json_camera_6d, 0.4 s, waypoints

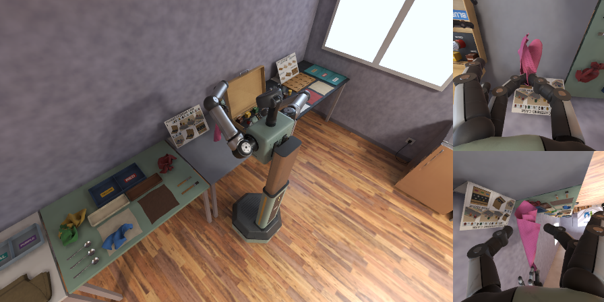R 160 -236 1982, -83 51 22, 28 73 -62, 53, tips 0 -37 145, 23 101 131, 0 34 146, -23 100 132. L -59 -319 1785, 1 61 79, -74 53 -40, 0, tips 0 7 145, 23 -78 145, 0 -4 148, -23 -77 145. Base. Camera 1618, -1 -65 -76
{"right": {"position": [0.160, -0.236, 1.982], "rotation": [0.475, 0.459, 0.751, 0.282, 0.729, -0.624], "gripper": 0.053, "thumb": [0.000, -0.037, 0.145], "index": [0.023, 0.101, 0.131], "middle": [0.000, 0.034, 0.146], "ring": [-0.023, 0.100, 0.132]}, "left": {"position": [-0.059, -0.319, 1.785], "rotation": [0.668, 0.586, -0.459, -0.744, 0.534, -0.401], "gripper": 0.000, "thumb": [0.000, 0.007, 0.145], "index": [0.023, -0.078, 0.145], "middle": [0.000, -0.004, 0.148], "ring": [-0.023, -0.077, 0.145]}, "base": [0.000, 0.000, 0.000]}

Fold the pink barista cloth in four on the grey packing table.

{"right": {"position": [0.159, -0.231, 1.980], "rotation": [0.473, 0.488, 0.733, 0.220, 0.741, -0.635], "gripper": 0.051, "thumb": [0.000, -0.035, 0.145], "index": [0.023, 0.103, 0.129], "middle": [0.000, 0.032, 0.146], "ring": [-0.023, 0.102, 0.129]}, "left": {"position": [-0.063, -0.326, 1.790], "rotation": [0.820, 0.444, -0.362, -0.573, 0.642, -0.510], "gripper": 0.000, "thumb": [0.000, -0.013, 0.133], "index": [0.023, -0.077, 0.145], "middle": [0.000, 0.029, 0.126], "ring": [-0.023, -0.078, 0.145]}, "base": [0.000, 0.000, 0.000]}
